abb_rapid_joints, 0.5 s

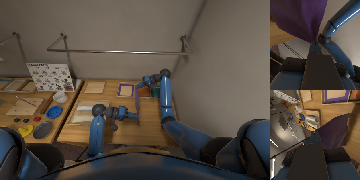R joints 0 24 100 59 -109 28, 545 -36 274, 0 81 -58, 0 -58 -81, 2. L joints -7 -13 139 -116 99 -145, 310 -15 273, 0 -90 -44, 0 -44 90, 2. Torso joints 715. Base. Camera 104 -2 832, 59 -2 -80, -3 -100 0
T_ROB_R: MoveAbsJ [0.2,23.5,99.9,58.9,-108.6,28.2], vmax, fine, tool0;
T_ROB_R: g_MoveTo 1.7;
T_ROB_L: MoveAbsJ [-7.4,-13.4,138.7,-115.5,99.3,-145.3], vmax, fine, tool0;
T_ROB_L: g_MoveTo 1.7;
Set_torso [715.3];
Set_base [0.0,0.0,0.0];

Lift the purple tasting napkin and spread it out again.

T_ROB_R: MoveAbsJ [0.2,23.5,99.9,58.9,-108.6,28.1], vmax, fine, tool0;
T_ROB_R: g_MoveTo 0.0;
T_ROB_L: MoveAbsJ [-7.4,-13.3,138.7,-115.5,99.4,-145.3], vmax, fine, tool0;
T_ROB_L: g_MoveTo 0.0;
